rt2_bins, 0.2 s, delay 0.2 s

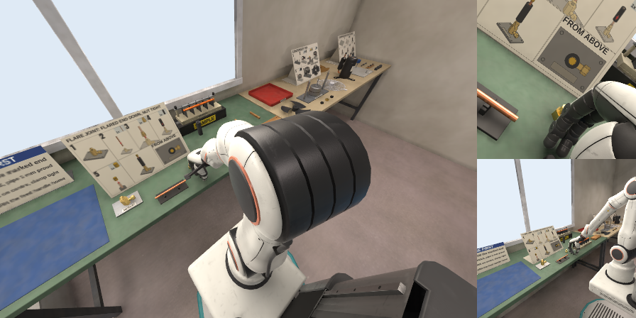R 481 -64 24, 4 0 -100, 100 -1 4, 28, tips 21 42 177, 34 91 178, 9 91 178, -14 57 93, -30 56 85. Base. Head -41 48. Camera 0 105 669, 50 -44 -74, -66 -76 0

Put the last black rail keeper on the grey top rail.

0 128 128 128 128 128 128 205 128 130 128 128 127 128 128 127 128 128 128 128 128 128 128 128 128 128 128 128
